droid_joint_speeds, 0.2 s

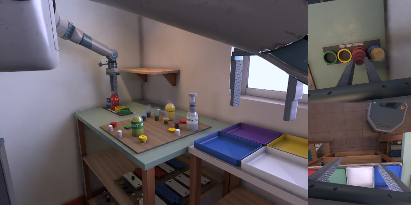R joints 54 51 -47 114 -105 111 -128, 541 -323 252, 0 0 -100, 0 100 0, 128. L joints 94 80 -122 68 102 -64 -2, 464 766 138, 0 0 -100, -22 98 0, 34. Torso joints 838. Base. Camera 133 -619 374, 41 88 -23, 90 -43 -3

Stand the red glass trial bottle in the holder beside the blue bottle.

[0.00, 0.00, 0.00, 0.00, 0.00, 0.00, 0.00, 0.00, 0.00, 0.00, 0.00, 0.00, 0.00, 0.00, 0.00, 1.00, 0.000, 0.000, 0.000, 0.00]
